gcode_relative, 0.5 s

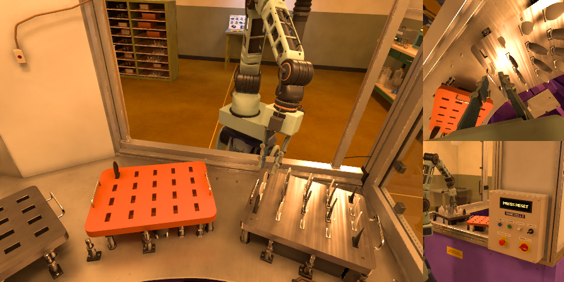R 381 305 184, 18 -1 -98, -1 100 -1, 30. Base. Camera 946 520 637, -66 -52 -54, -63 77 3

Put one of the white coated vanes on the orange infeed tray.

G91 G1 X-0.4 Y0.1 Z-21.5
